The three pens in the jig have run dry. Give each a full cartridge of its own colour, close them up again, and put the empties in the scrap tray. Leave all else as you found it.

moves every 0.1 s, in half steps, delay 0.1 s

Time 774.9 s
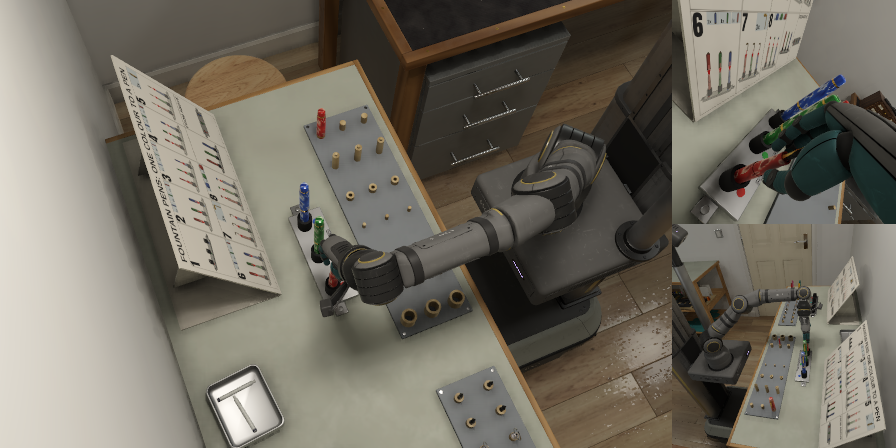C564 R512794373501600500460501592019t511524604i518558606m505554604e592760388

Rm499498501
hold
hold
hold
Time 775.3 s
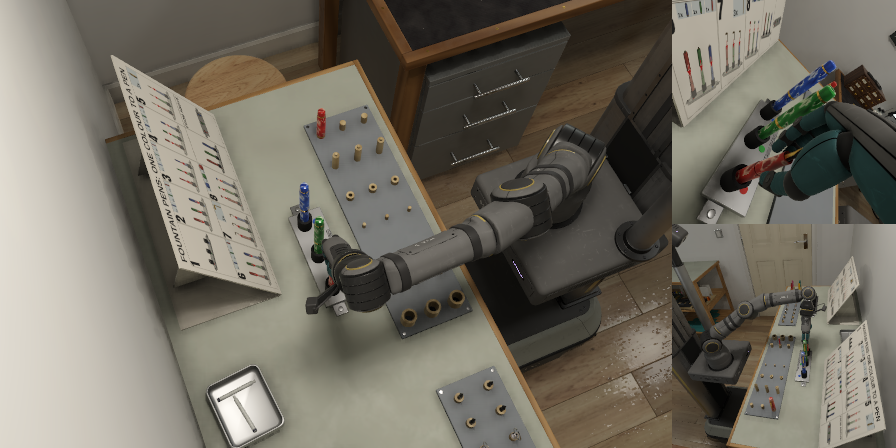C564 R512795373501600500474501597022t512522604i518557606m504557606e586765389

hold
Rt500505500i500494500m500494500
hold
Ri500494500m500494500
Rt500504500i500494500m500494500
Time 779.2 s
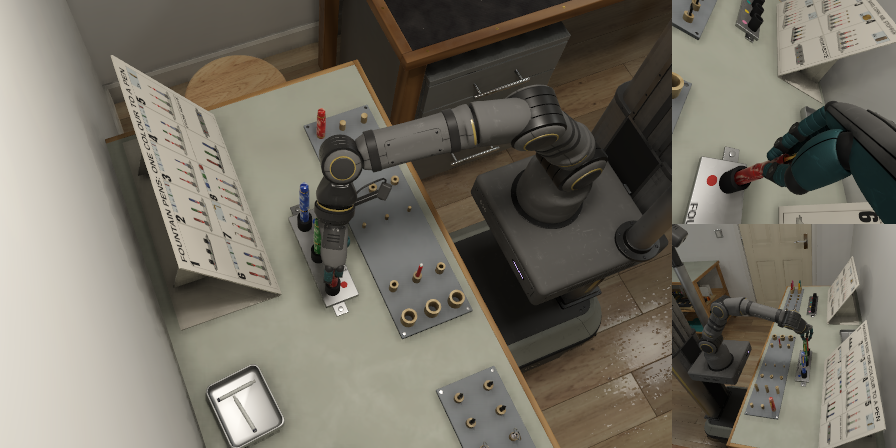C564 R512794374499600502493502400003t514530604i518545605m504547606e588743418

R496500505498456499500
R497500503499476498500
hold
R497500503
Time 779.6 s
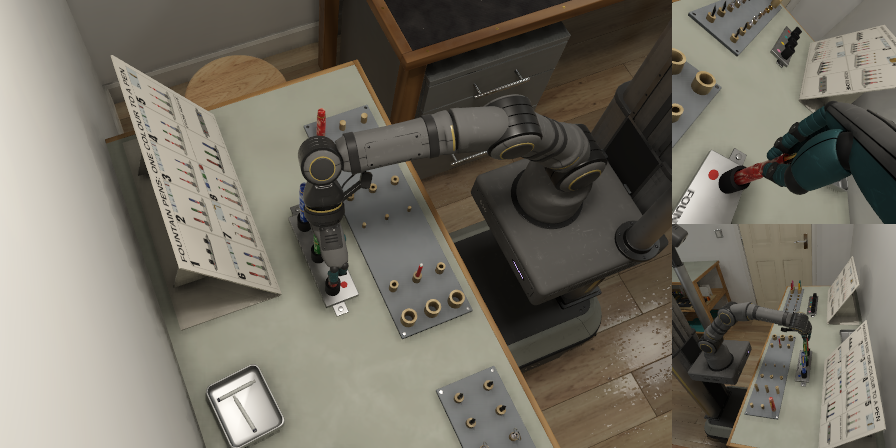C564 R512794374499600501518501402003t514530604i518545605m504547606e580749418

hold
R497500503500500500500
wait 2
R499500502
hold
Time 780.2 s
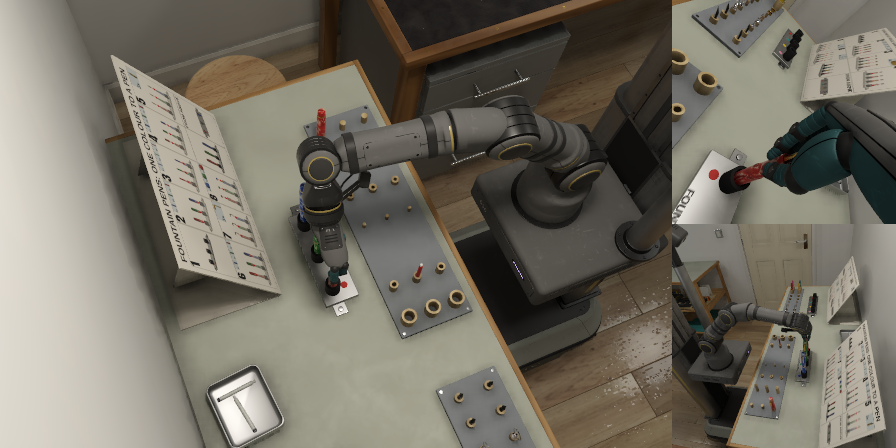C564 R512794374499600500519501402003t514530604i518545605m504547606e579750418

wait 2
R498500501t498510497i499494498m500494497
Rt499504499i500498499m500497499
Rt500499500i500501500m500501500
Rt500499500
Rt500498500i500501500m500502500
Rt500498500i500502500m500502500
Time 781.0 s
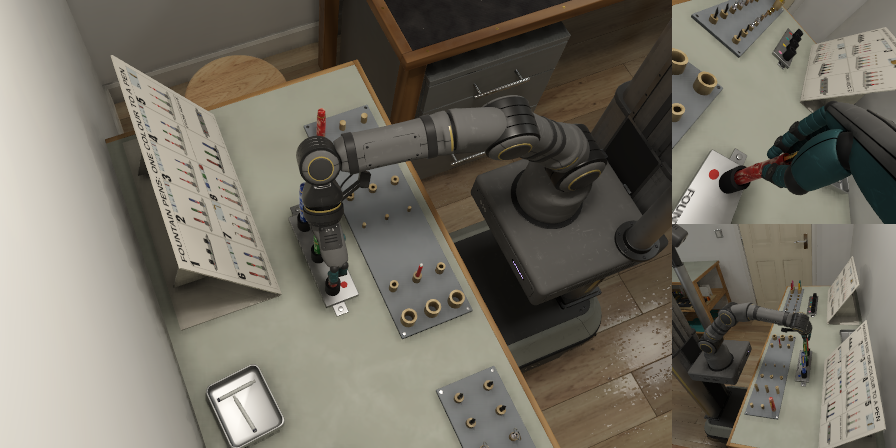C564 R512794374499600501519501402007t514528604i518547606m504549606e579750418

Rt500496500i500505500m500505500
Rt500494500i500510499m500508499
R499500502t499496500i499509499m500506499
Ri499504500
hold
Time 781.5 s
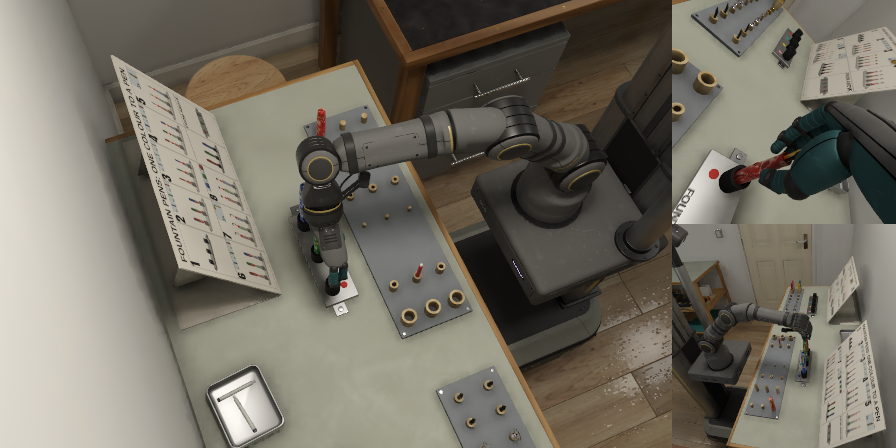C564 R511794374499600501519501402020t513523604i518556605m504556605e579750418

hold
R500498500500502500500
R500498500500516500500
R500498500500536500500
R502498501500564500500
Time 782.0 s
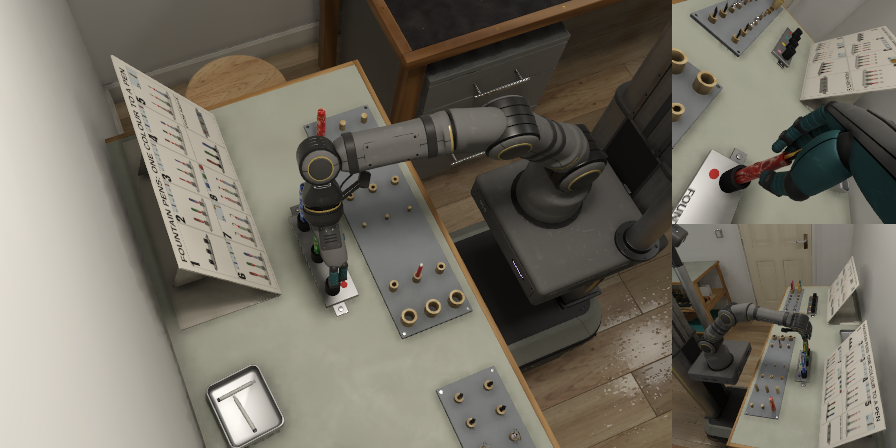C564 R511795374499600501517501401021t513522604i517556605m504556605e580749418

R502498501500592500500
R502498501500610500500
R502498501500620500500
R502500501500624500500
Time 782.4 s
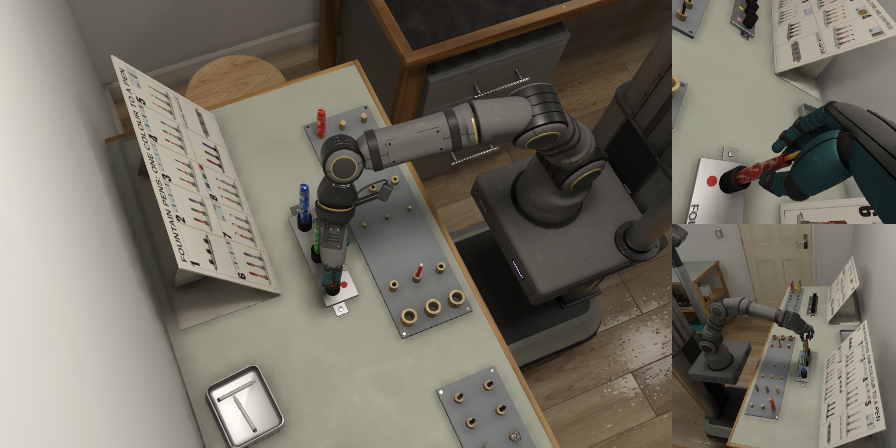C564 R512795374500600501475501403021t513522604i517556605m504556605e590741419

R502500501499626502500
R500498500499626502500
R499498498499624502500
R497496497501624502500
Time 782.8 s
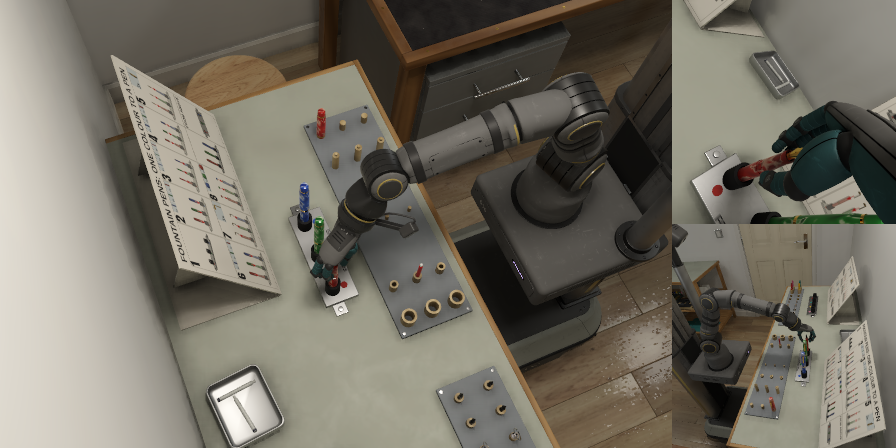C564 R513795374502600502420503440021t513522604i517556605m504556605e603736419

R494496498501624504500e523516432
R494496498503626505500
R494496500503628505500
R496494501505628504500
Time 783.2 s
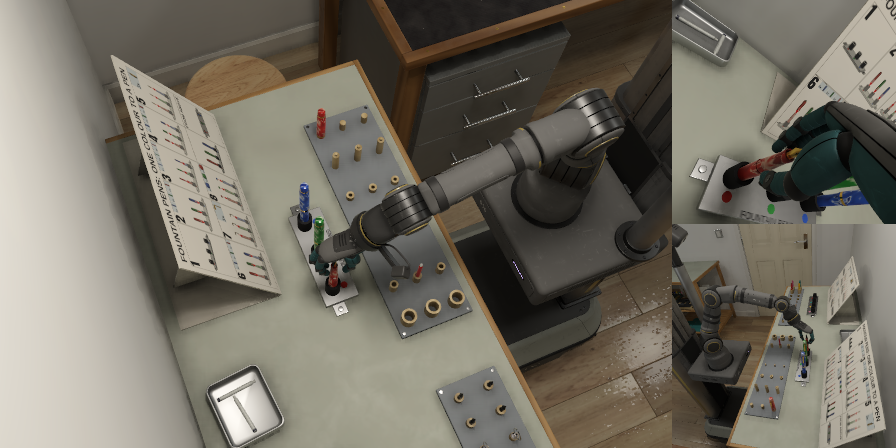C564 R513795374503600500400503503021t513522604i517556605m504556605e607737411

R498494501503628503500
R498496499504626501500
R498498499504626501500
R501502498502610499500
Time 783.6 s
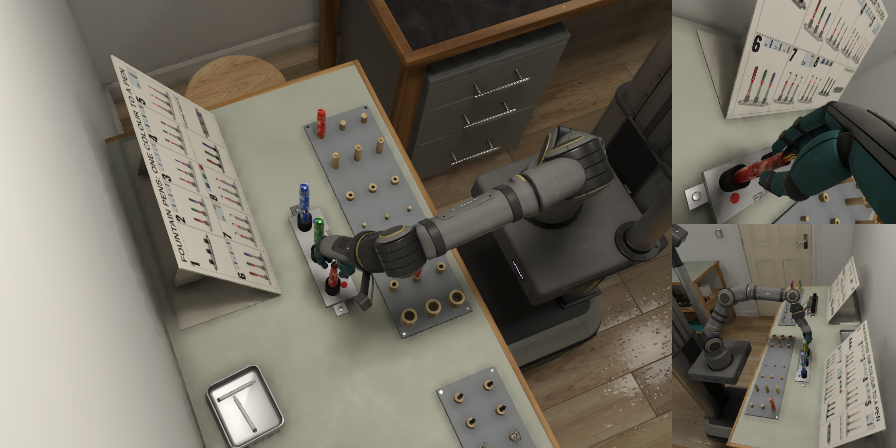C564 R512794374501600499425502566021t513522604i517556605m504556605e603747396

R502504499502590499500
R504504501502560499500
hold
R501502502501514498500
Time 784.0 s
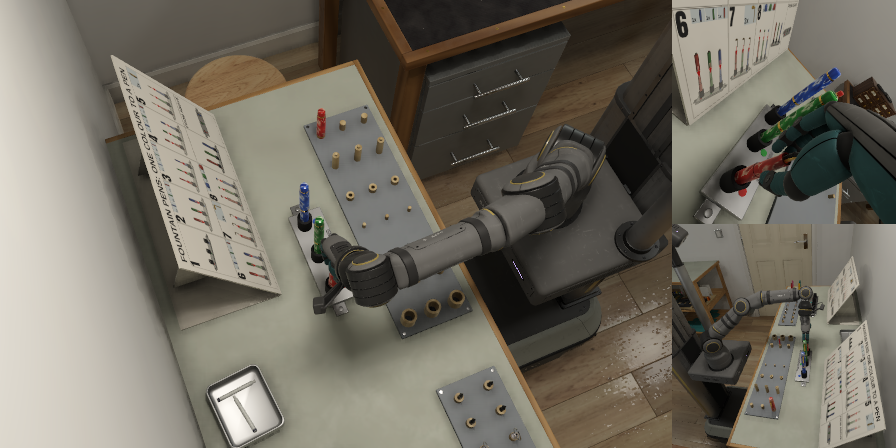C564 R512794373500600499469501595021t513522604i517556605m504556605e589761389

hold
hold
R500500500
Rt500501500i500498500m500499500
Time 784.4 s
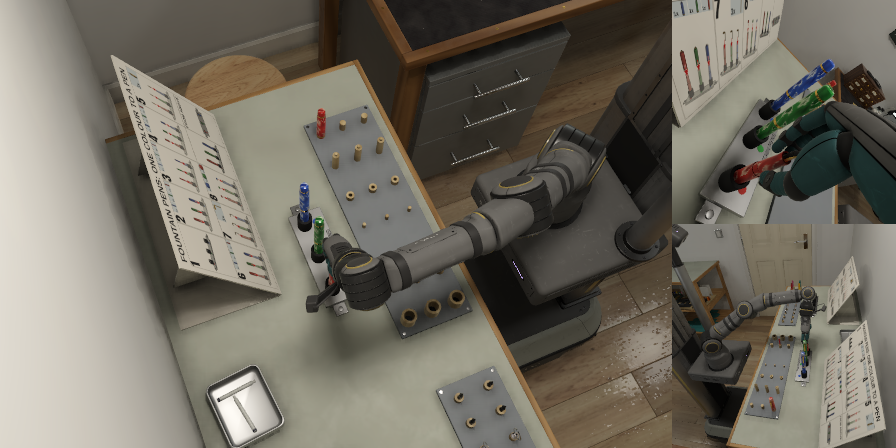C564 R512794373501600499475501597021t513522604i517556605m504556605e586764390

Rt500504500i500494500m500495500
hold
Rt500504500i500494500m500495500
Rt500503500i500494500m500495500
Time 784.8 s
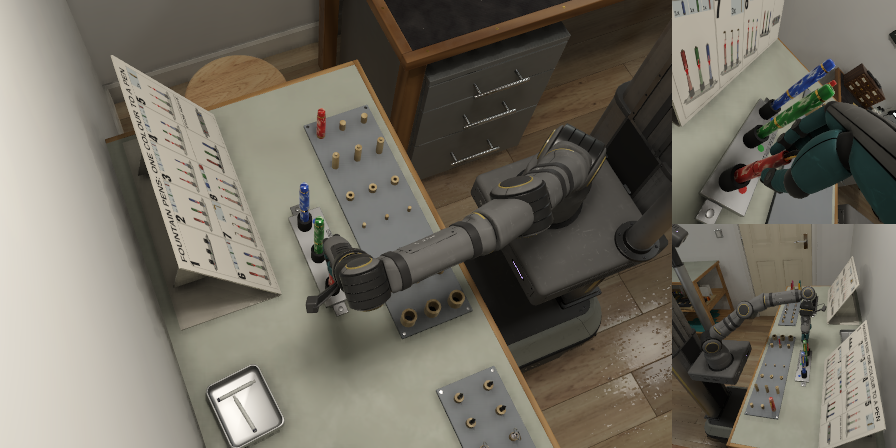C564 R512795373501600499475501597013t513526604i517551606m504552605e586764390

Rt500503500i500499499m500495500
Rt500503500i500500499m500495500
Rt500504500m500495500
Rt499500500i500498500m500499500
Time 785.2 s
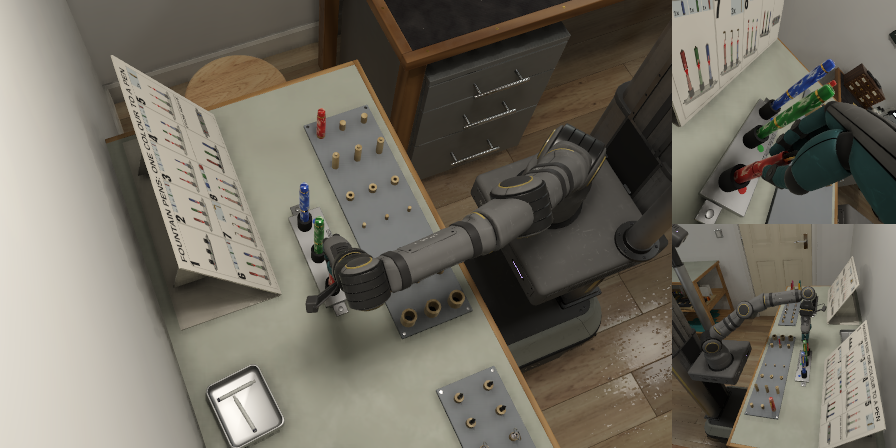C564 R512795373501600499475501597008t513529604i518551605m504547606e586764390

Rt500504499i500494499m500499499
Rt501509497i500491497m500497498
Rt501511496
Rt501508497i499494497
Rt501508498i499493498m500497499
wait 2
R499498502500488500500
R498498501500472500500
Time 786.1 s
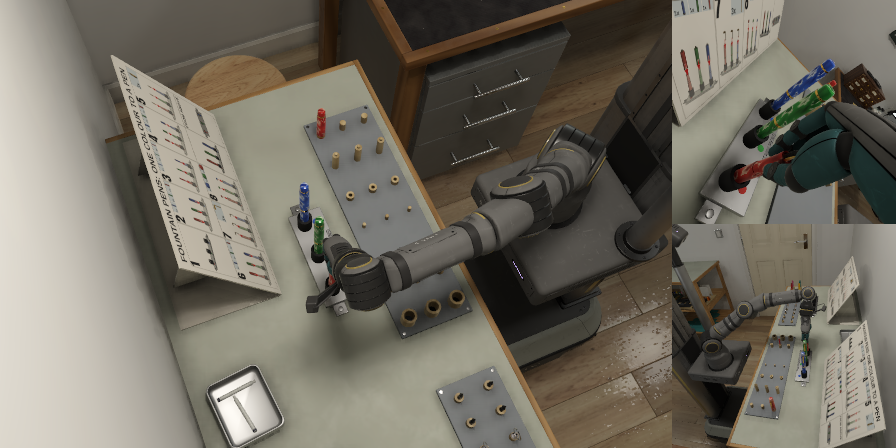C564 R512795373501600499474501597005t513530604i518549606m503546605e586764390

R498498499500446500500
R499498502500424500500
R500498500500408500500t501509497i499492497m500497498
R502498501500400500500t501510496m500496498
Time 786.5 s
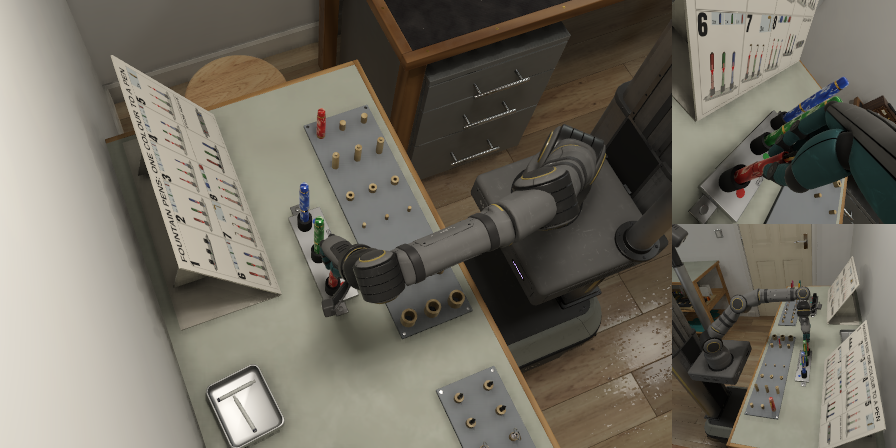C564 R512794373501600500448501585004t513530604i518549606m503546605e594757390

R502500501500398500500t501509497i499493497m500497498
R500500500500398500500
R500500500500398500500m501498499
R500500500498398501500t500508497
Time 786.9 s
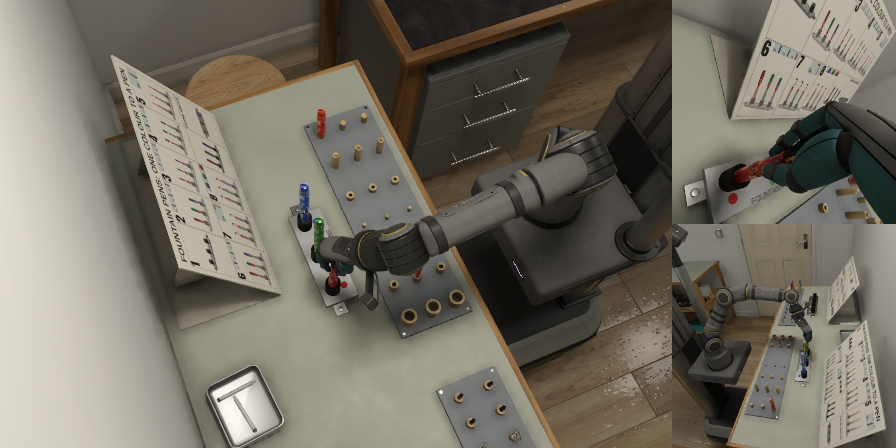C564 R512795373502600501411501546004t514530604i517549605m503545605e605744399

R500498500498398501500
R500498500498396499500i500493498
R501500498500396500500
R501500498499398502500
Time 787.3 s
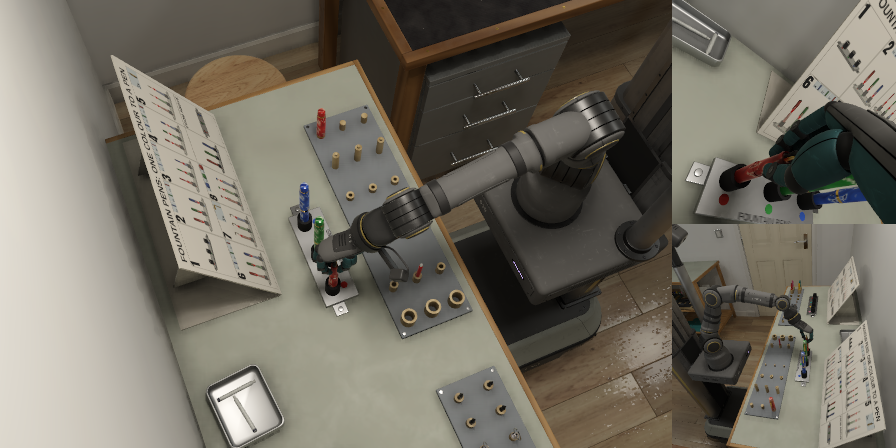C564 R512795374502600501400502491004t514530604i518549605m504545605e607737412

R500500500499398502500
R500500500498398501500t500510497i499492497m500497499
R500498500498396501500t500511496i499491496
R499498502498396501500t500512496i499490496m500496498
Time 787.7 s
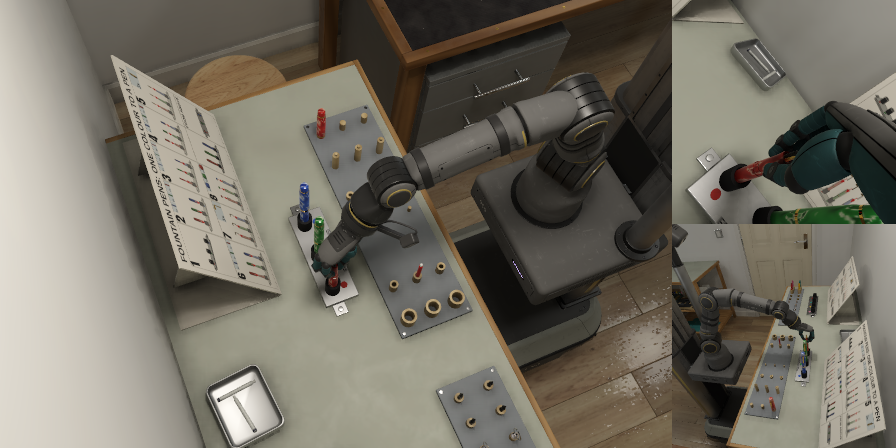C564 R512795374501600502420502440004t513531604i518549605m503546605e604736419

R499498502498396501500
R499498502498396499500t500511496i499492497
R499498502498396499500t501512496i499491497
R499498502498396499500
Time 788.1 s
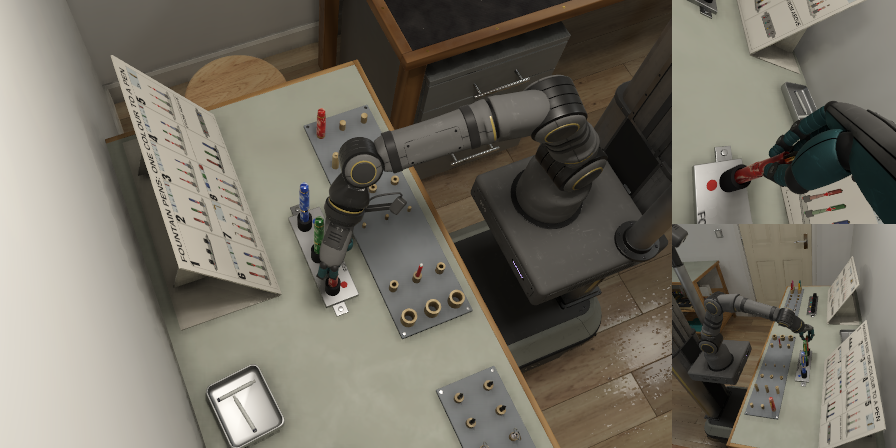C564 R512794374500600502464502407004t513531604i517548605m503545605e595739420

R499498502498410499500
R499500502498426499500t500512496
R499500502498452499500t500511496i500492497m501497499
Rt499508497i500493497m501498499
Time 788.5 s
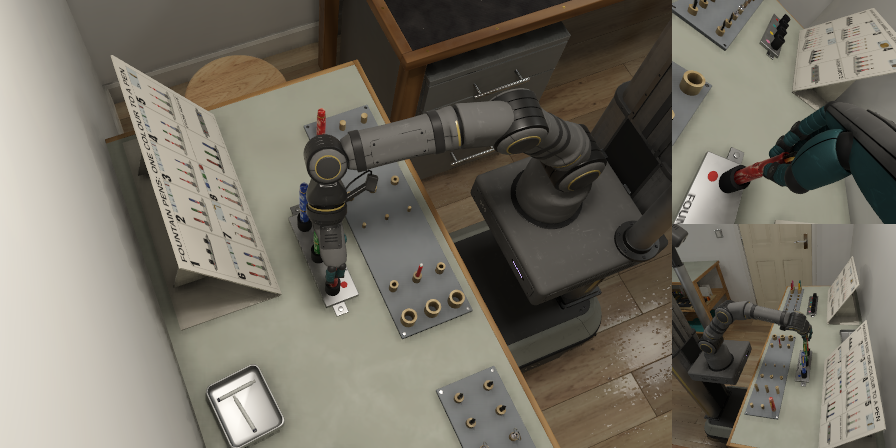C564 R511794374499600501511501401004t513530604i517548605m503545605e582747419

R499500502500488500500
Ri500494498
hold
hold
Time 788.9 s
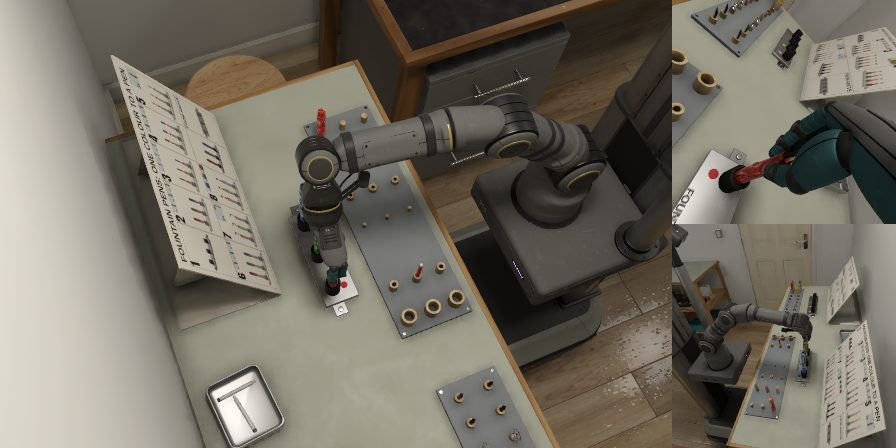C564 R511794374499600501519501402004t513530604i518548605m504546605e579750419

Rt500507498
R502500501t500503499i500498499m500499499
Rt500499500i500501500m500501500
Rt500499500i500501500
Rt500498500i500502500m500502500
Rt500498500i500502500m500503500
Rt500495500i500505500m500505500
Rt500494500i500505500m500509500
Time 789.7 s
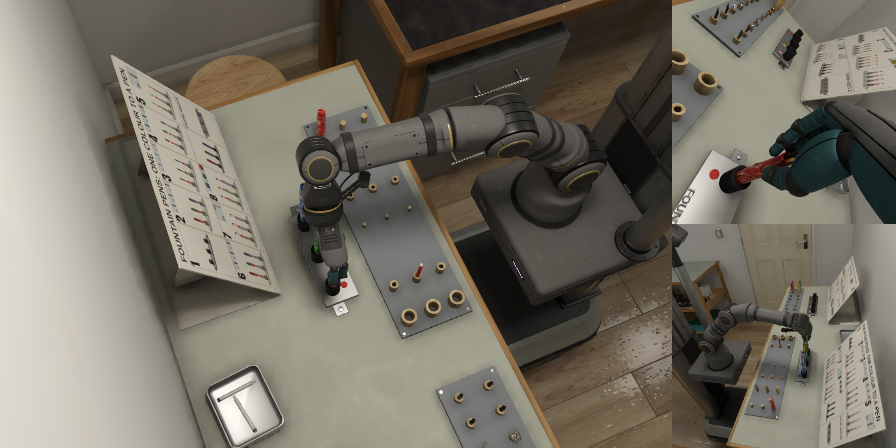C564 R512794374499600501519501402010t513527604i518551605m503549605e579750419

Rt500496500m500507500
Rm500504500
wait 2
R500498500500502500500
R500498500500516500500
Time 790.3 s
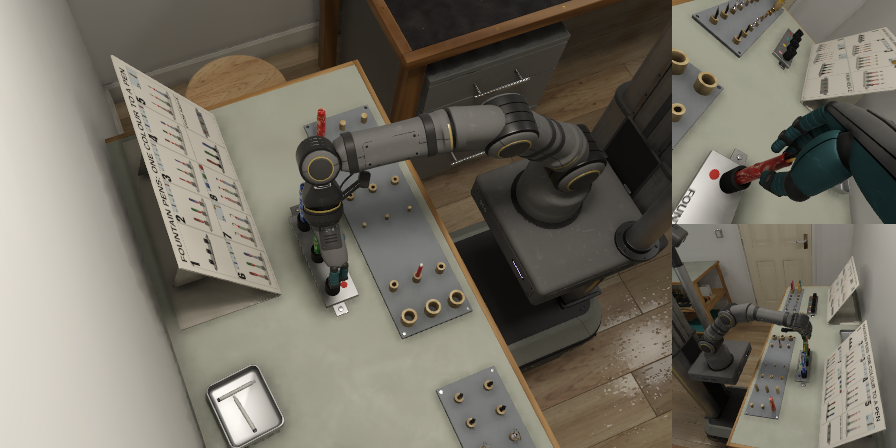C564 R512794374499600501519501402021t512523604i518556605m503557605e579750419

R500498500500536500500e537470497
R500498500500566500500
R500498500500592500500
R499500502500612500500
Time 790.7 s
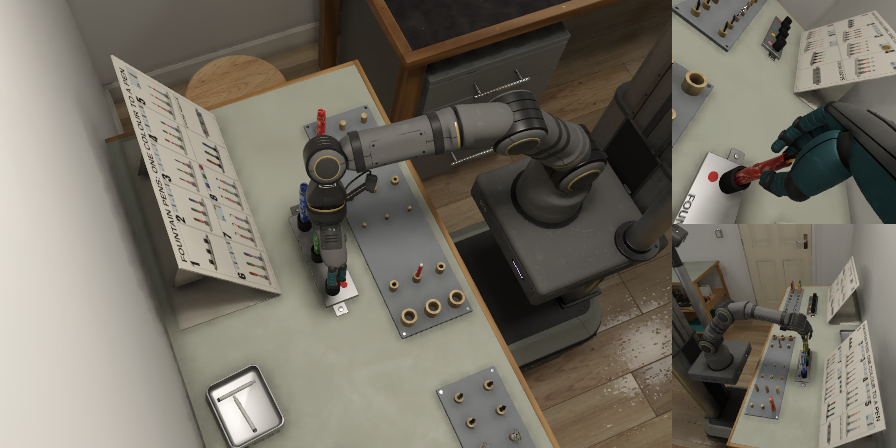C564 R512794374500600501504501400021t512523604i518556605m503557605e583746419

R501500502500620500500
R501500502499624502500
R501498502499624502500
R500498500501624502500
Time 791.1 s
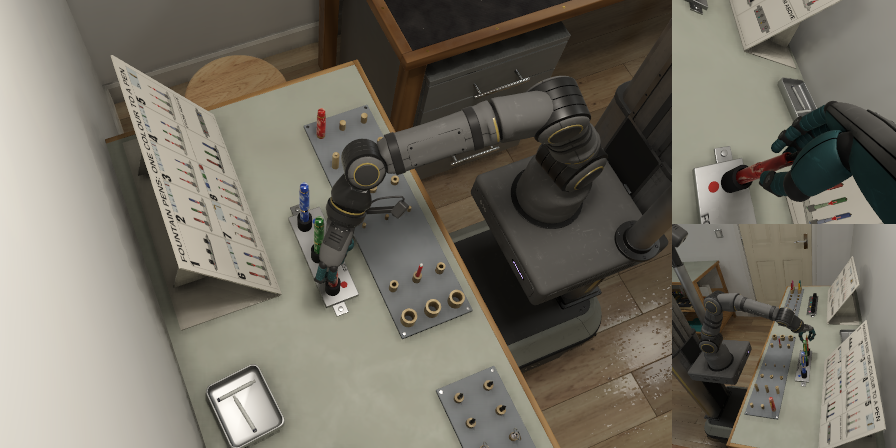C564 R512795374501600502445502417021t512522604i518556605m503557605e597738419

R499498498501624502500
R497496497501624502500
R495494496501626504500
R494494498501626504500
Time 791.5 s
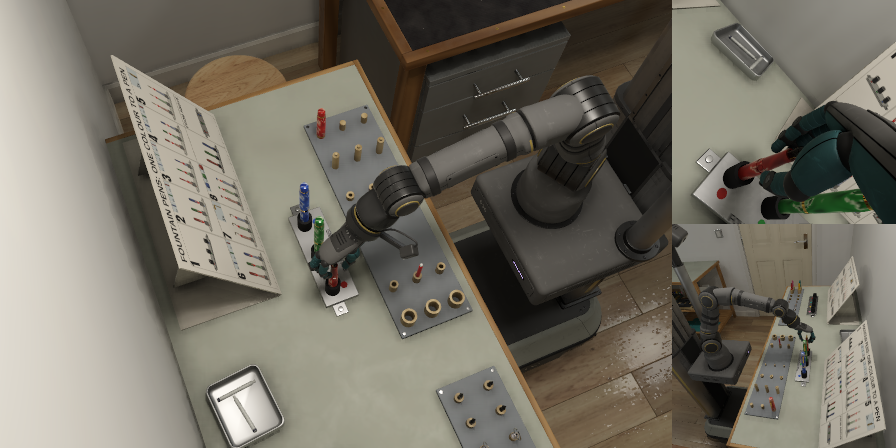C564 R513795374503600501405503469021t512522604i518556605m503557605e606736417

R496496501503628505500e499544401
R496496501503628503500
R498496499505628504500
R499494498504626501500
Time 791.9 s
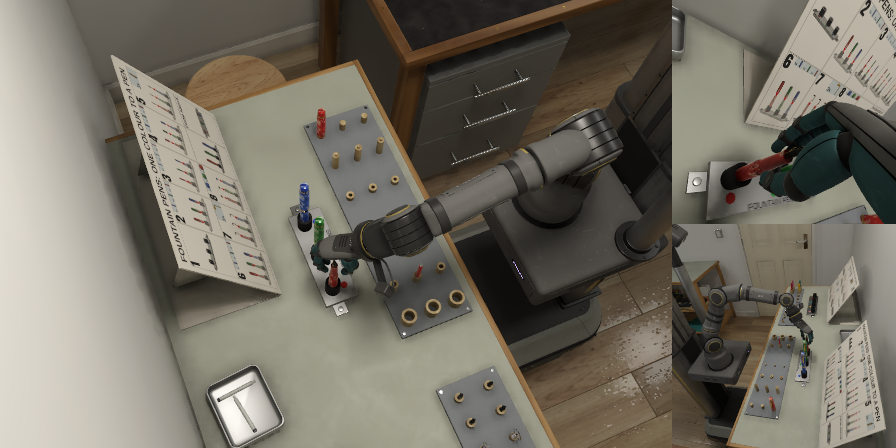C564 R512795374503600499407503536021t512522604i518556605m503557605e606741404

R501496498504626501500
R500500500502610501500
R500502500502590499500
R502504501502560499500
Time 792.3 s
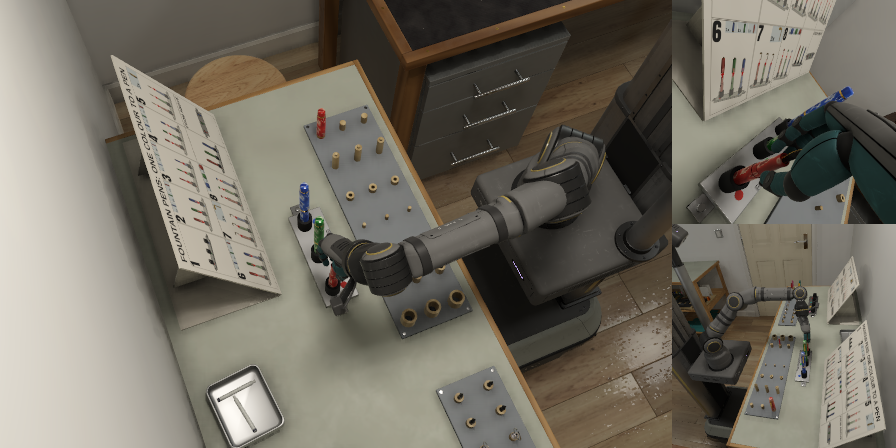C564 R512794373501600499450501587021t512522604i518556605m503557605e595755391

hold
hold
hold
hold
